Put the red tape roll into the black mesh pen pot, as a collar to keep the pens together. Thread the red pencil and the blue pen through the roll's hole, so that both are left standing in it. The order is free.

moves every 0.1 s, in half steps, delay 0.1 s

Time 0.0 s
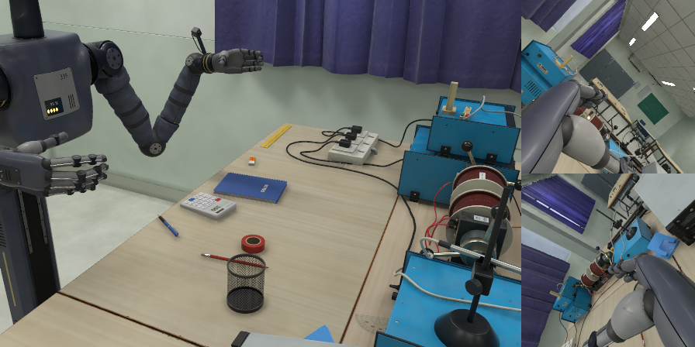C524 R423577443563497577577514438096t515488623i521606624m504606625r487607622l472604602e320630449 L489565601528493404406520471096t515512623i521394624m504394625r487393622l472396602e414644628

hold
Rm500498500
Ri498500500m500481499r500489501l500498501
Ri496500500m500456485r500458494l502476507
Ri495500500m502444462r502436467l506446496
Rm502457456r503447447l507438468
Ri498500500m502481467r502475452l504461454
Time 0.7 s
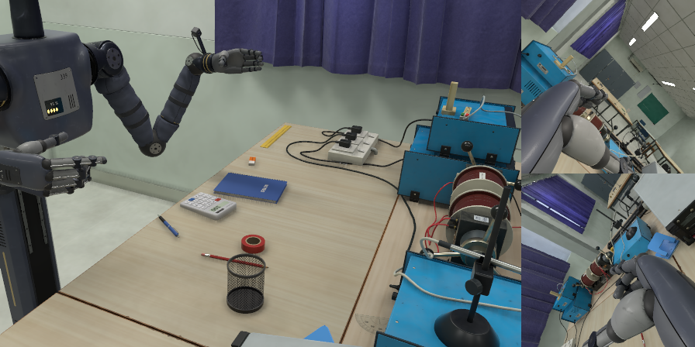C524 R423577443563497577577514438076t515488623i517605624m505554601r488552605l476565606e320630449 L489565601528493404406520471096t515512623i521394624m504394625r487393622l472396602e414644628

Rl501487464
Rm500499493l501500483 L500500500
Rm500500496r500500498l501500495
R513510512498500501500l501500496
R533526529493500504500l500500498
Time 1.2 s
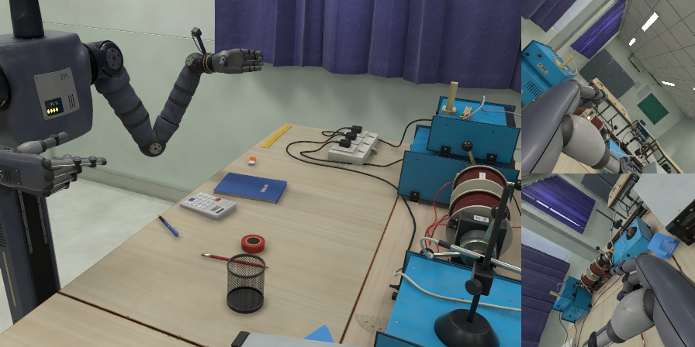C524 R424577443563497577577514438072t515488623i516605624m506544575r490540567l479539561e320630449 L489565601528493404406520471096t515512623i521394624m504394625r487393622l472396602e414644628

R552540542485498508500
R562548552480498511500t500501500i500499500
R565552557479498515500t500505501i499496501
R567552557477498514500
R567552557477498514500t500505501i500494501
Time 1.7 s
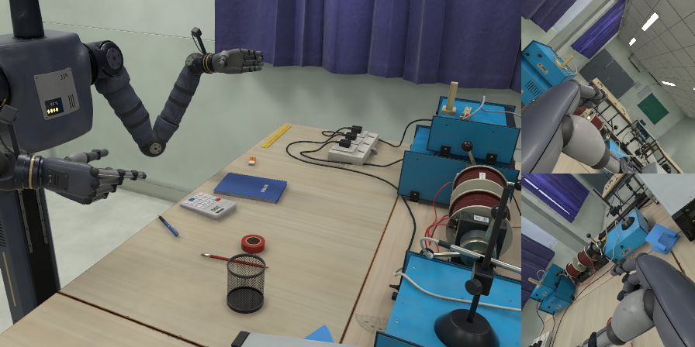C524 R439590456561515578577512437068t515491624i515603624m506544575r490540566l478539560e325629446 L489565601528493404406520471096t515512623i521394624m504394625r487393622l472396602e414644628

R567554557477498514500t500514503i500485503m500500498r500501498l501501499e560508501
R567554557477498514500t500505500i500495500m500500499r500501500l501500500
R567554557477498514500t500513502i500488502m500500498r500500499l501500499
R567554557477500514500t500497499i500504499m500500501r500500501l500500501
R567554557478500512500i500504499
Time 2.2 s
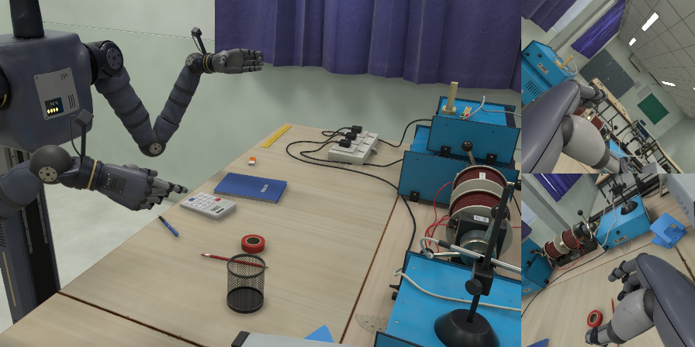C524 R457606471555539574577509437049t515503626i515590627m506544573r490540566l479539559e342630446 L489565601528493404406520471096t515512623i521394624m504394625r487393622l472396602e414644628

R567554557478498512500
R565554557477498514500
R565556557477498514500
R567556557477498514500
R567556557477498514500
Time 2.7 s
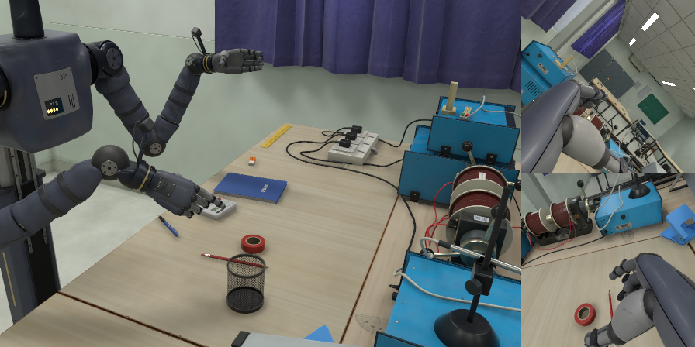C524 R475622487548560564578505438057t515498625i515596625m506544574r490540566l479539560e362632454 L489565601528493404406520471096t515512623i521394624m504394625r487393622l472396602e414644628

R565556557477498514500
R563558556478498512500
R563560556478498512500
R563560556478498512500
R559558553478500512500
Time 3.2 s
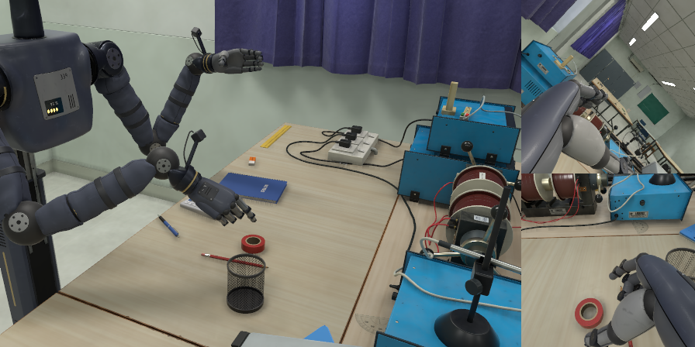C524 R493639502537578550579502439057t515498625i515596625m506544574r490540566l479539560e381630467 L489565601528493404406520471096t515512623i521394624m504394625r487393622l472396602e414644628

R550556544483500509500
R537552532490500507500
R522536519495500503500
R507516506
hold
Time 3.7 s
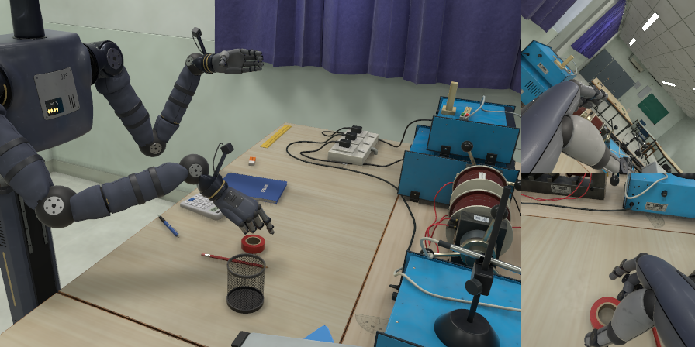C524 R503652511531586541580500440057t515498625i515596625m506544574r490540566l479539560e393627479 L489565601528493404406520471096t515512623i521394624m504394625r487393622l472396602e414644628

hold
R500502500
R499518498e497502495
R496534493
R495540490
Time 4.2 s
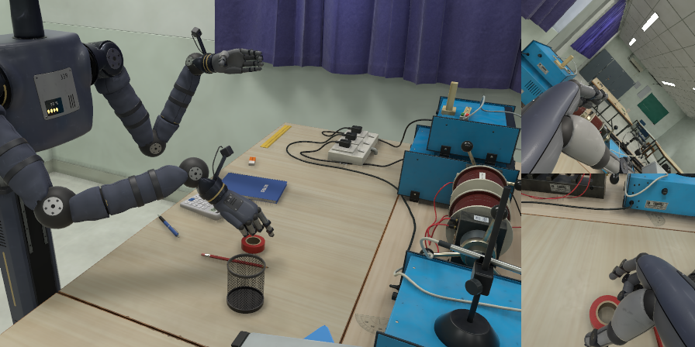C524 R503655510531586541580500439057t515498625i515596625m506544574r490540566l479539560e392627479 L489565601528493404406520471096t515512623i521394624m504394625r487393622l472396602e414644628

R495538494
R499530498
R500522500
R500514500
hold
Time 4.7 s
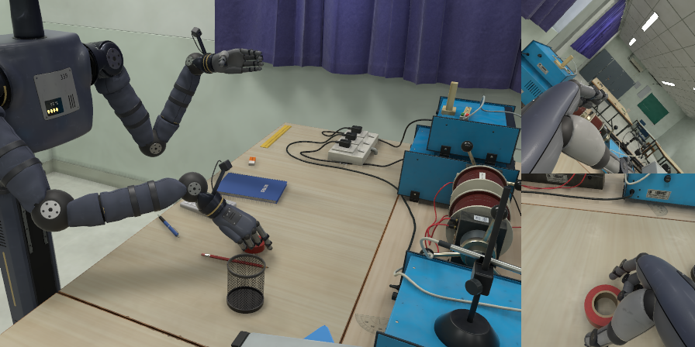C524 R502663509531586541580500439057t515498625i515596625m506544574r490540566l479539560e390629480 L489565601528493404406520471096t515512623i521394624m504394625r487393622l472396602e414644628

hold
Rt500503499i500495500
Ri500494500
Rt500504500i500494500
Rt500506500i500494500
Rt500507500i500494500
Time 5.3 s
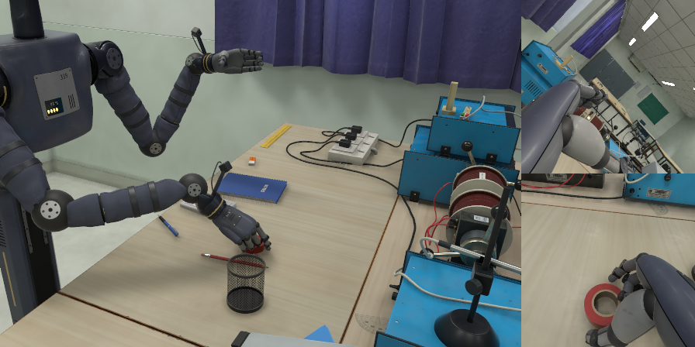C524 R502664509531586541580500439051t515501624i515590625m506544574r490540566l479539560e390630480 L489565601528493404406520471096t515512623i521394624m504394625r487393622l472396602e414644628

Ri500494500
Rt500505500i500494500
Rt500505500i500494500
Rt500505500i500495500
Rt500501500i500499500
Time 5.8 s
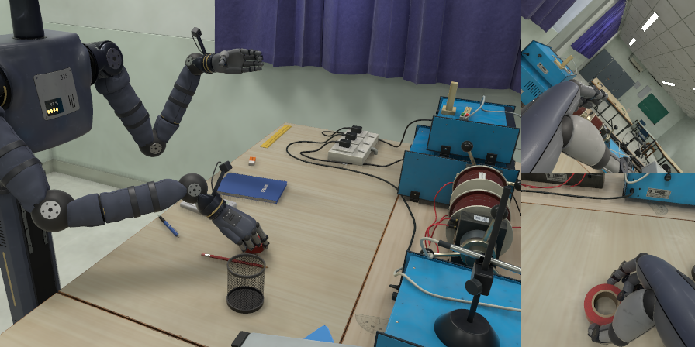C524 R502664509531586541580500439038t515509624i515581625m506544574r490540566l479539560e390630480 L489565601528493404406520471096t515512623i521394624m504394625r487393622l472396602e414644628

Rt500505500i501495500m500500499r500500499l500500499
Rt500509500i501491500m500500497r500500497l500500497
Rt500512500i501488499l501500497
Rm500500497r500500497
Rt501513499i501488498m500500497r500500497l501501497
Rm500500497
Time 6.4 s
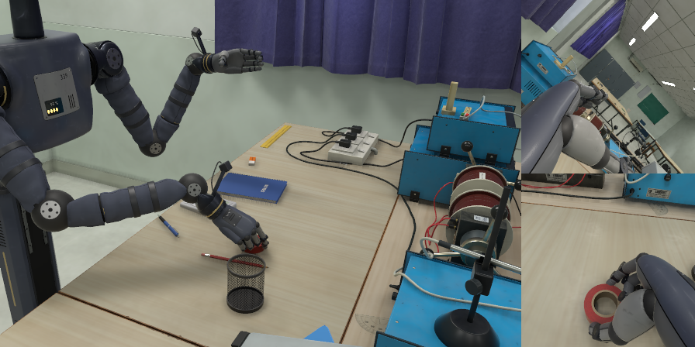C524 R502664509531586541580500439037t515510625i515580625m506544571r490540563l479540557e390630480 L489565601528493404406520471096t515512623i521394624m504394625r487393622l472396602e414644628

Ri501488499m500500497r500500497
Rm500500497r500500497l500500498
hold
R499494498t500511499i500489499m501500497r500501497l500500498
R499474489500506500500t500509499i500490499m501500497l500501498
R497450476500512500500t500507499i500491499
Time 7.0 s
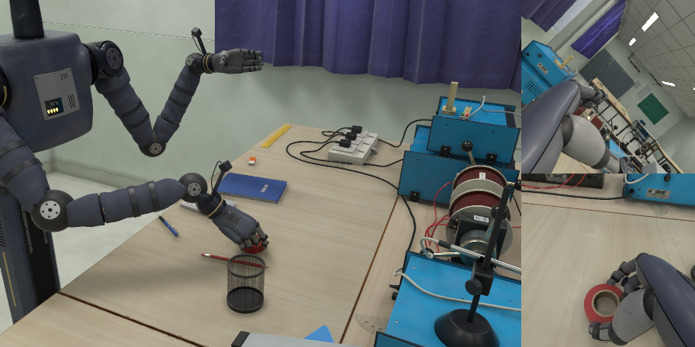C524 R502663509531586541579500439037t515511624i515581625m506544566r490541558l479540553e390630480 L489565601528493404406520471096t515512623i521394624m504394625r487393622l472396602e414644628

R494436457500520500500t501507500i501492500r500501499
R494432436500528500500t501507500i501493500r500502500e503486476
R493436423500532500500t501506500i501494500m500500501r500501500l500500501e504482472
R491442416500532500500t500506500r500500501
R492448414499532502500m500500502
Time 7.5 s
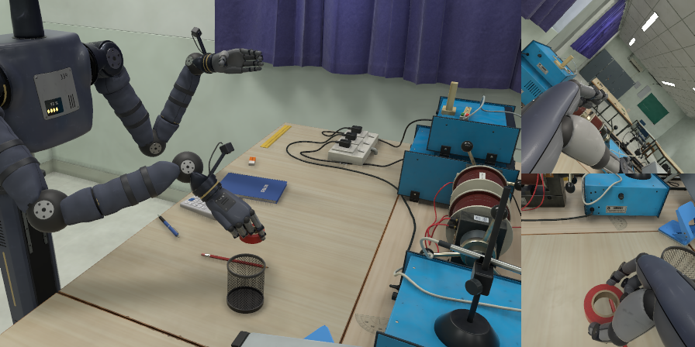C524 R501646493540585533563500422037t516510624i515581626m507544564r490542557l478541552e390627475 L489565601528493404406520471096t515512623i521394624m504394625r487393622l472396602e414644628

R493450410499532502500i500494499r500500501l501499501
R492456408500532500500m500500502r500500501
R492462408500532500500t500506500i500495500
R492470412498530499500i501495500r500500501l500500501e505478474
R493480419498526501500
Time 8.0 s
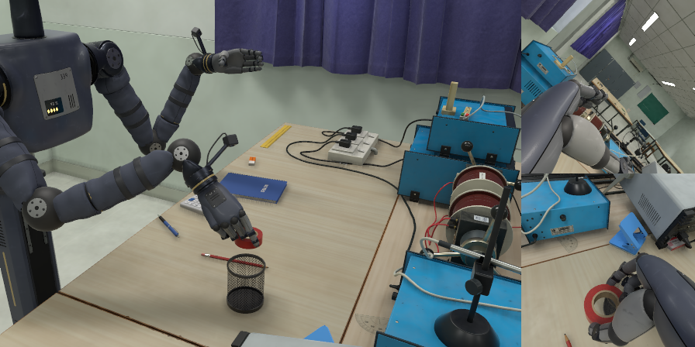C524 R499634467548586519536501407037t515510624i514581625m507544567r490542559l479540553e392622469 L489565601528493404406520471096t515512623i521394624m504394625r487393622l472396602e414644628

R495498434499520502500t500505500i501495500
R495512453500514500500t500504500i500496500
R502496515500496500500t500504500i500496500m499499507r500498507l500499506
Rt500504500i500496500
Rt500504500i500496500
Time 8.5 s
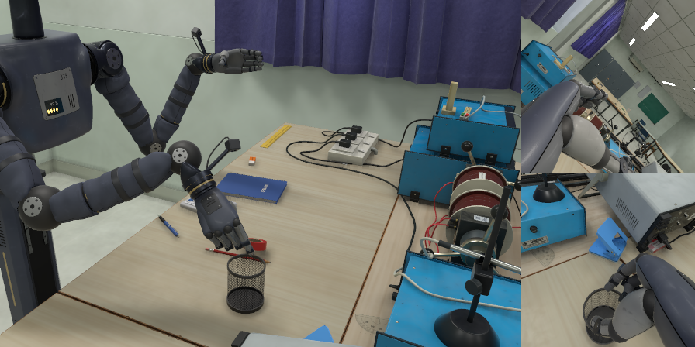C524 R499632459549586515528501404024t515518624i516572625m506543570r490540563l478540557e392620466 L489565601528493404406520471096t515512623i521394624m504394625r487393622l472396602e414644628

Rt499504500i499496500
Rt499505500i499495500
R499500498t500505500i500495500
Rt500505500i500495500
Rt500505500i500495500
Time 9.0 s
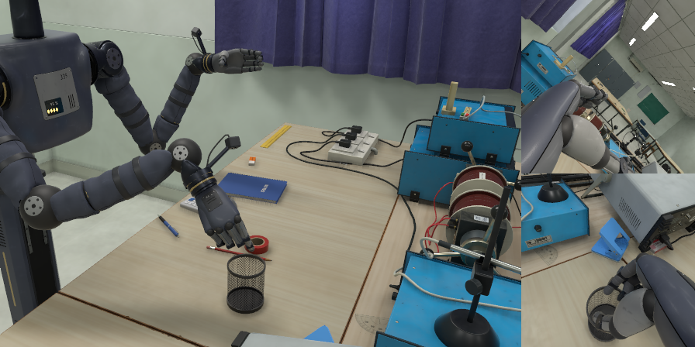C524 R498632459549586515528500404015t515525624i515566626m506543574r490540566l478539560e392620466 L489565601528493404406520471096t515512623i521394624m504394625r487393622l472396602e414644628

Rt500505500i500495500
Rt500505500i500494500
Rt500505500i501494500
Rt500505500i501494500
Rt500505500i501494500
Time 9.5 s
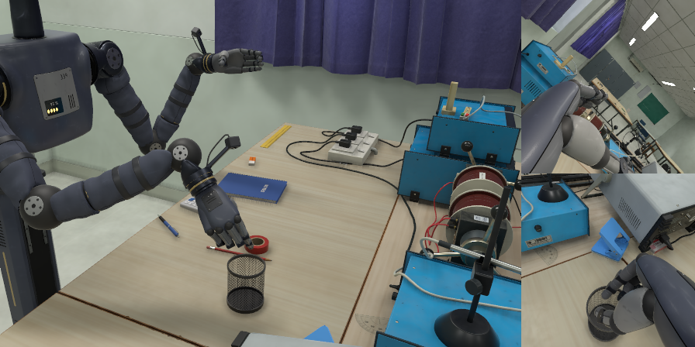C524 R498632459549586515528500404003t515532625i516558626m506543574r490540566l478539560e392620466 L489565601528493404406520471096t515512623i521394624m504394625r487393622l472396602e414644628

Rt500505500i501494500
Rt500501500i500497500
R501490517500494500500t500491500i499513499
R505478541500486500500t500482500i498523500
R510486565500476500500t500475500i499530499
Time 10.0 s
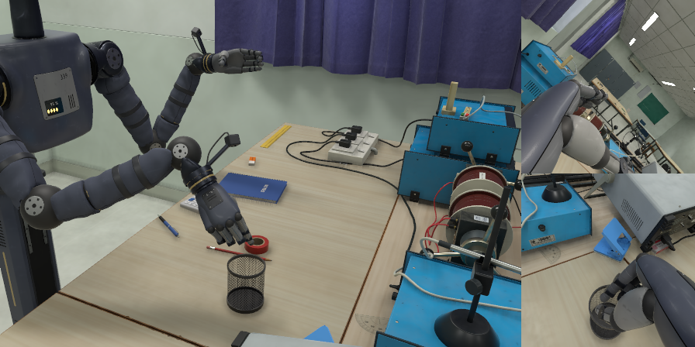C524 R499630462549586516531500405003t515532625i516558626m506543574r490540566l478539560e392620466 L489565601528493404406520471096t515512623i521394624m504394625r487393622l472396602e414644628

R512508585500470500500t500473500i499530500e502508515
R512528593500468500500t500476499i500523499e499514518
R513538591500468500500e498516522
R513544589501468498500e497516524
R512548587501468498500t500498500i500502500e497516524
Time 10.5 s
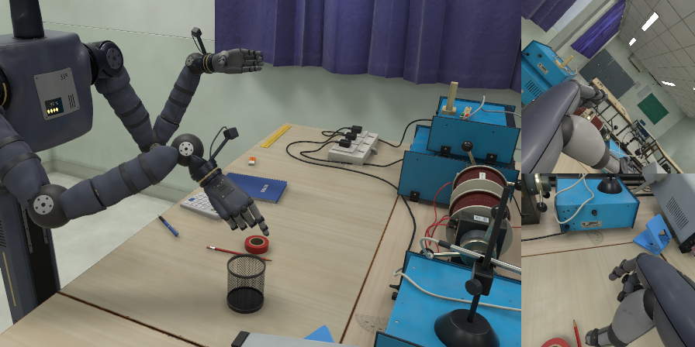C524 R502636485542586529556500417056t515498624i515595625m506543574r490540566l478539560e394622471 L489565601528493404406520471096t515512623i521394624m504394625r487393622l472396602e414644628

R511550583500468500500e500514523
R510554578500468500500e501512523
R507552560501474498500e499510518
R506550543502482499500
R502534521502490501500
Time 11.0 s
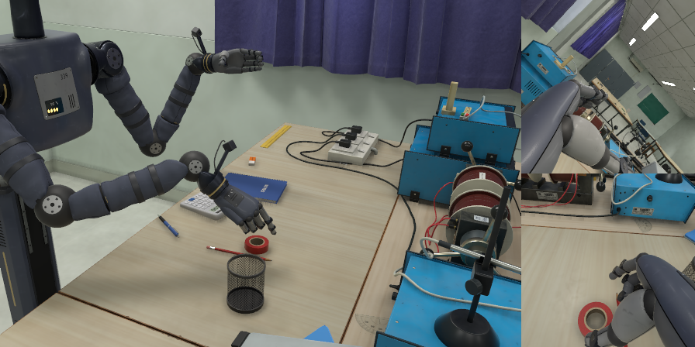C524 R504650506533586539577499436057t515497624i515596625m506543574r490540566l478539560e394625478 L489565601528493404406520471096t515512623i521394624m504394625r487393622l472396602e414644628

R500514508500496500500
hold
hold
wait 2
R499518498
R499536498
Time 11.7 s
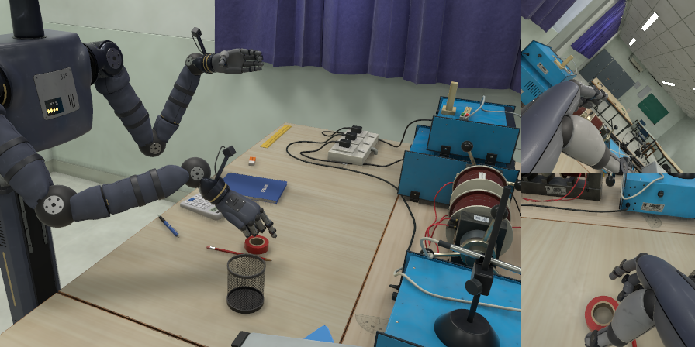C524 R505653508532586540579500438057t515498624i515596625m506543574r490540566l478539560e393626479 L489565601528493404406520471096t515512623i521394624m504394625r487393622l472396602e414644628

R498542499
R499536502
R498530501
R498522499
R500512500
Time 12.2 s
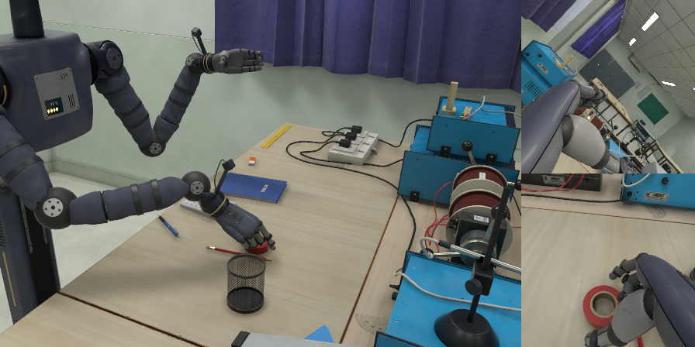C524 R504663508532586541579500438057t515498624i515596625m506543574r490540566l478539560e392628481 L489565601528493404406520471096t515512623i521394624m504394625r487393622l472396602e414644628

R500504500
hold
Rt500505500i500495500
hold
Rt500505500i500495500
Rt500505500i500495500
